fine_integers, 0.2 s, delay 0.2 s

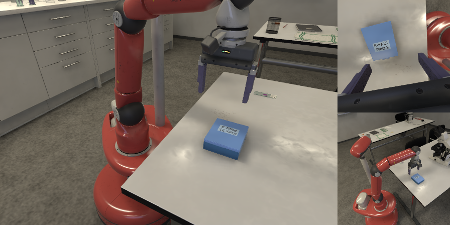R 411 207 125, 0 0 -100, -70 -71 0, 100. Camera 832 -53 368, -81 23 -54, 28 96 0
41093,20651,12539,29056,-11900,-41,10031

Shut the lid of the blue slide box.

done
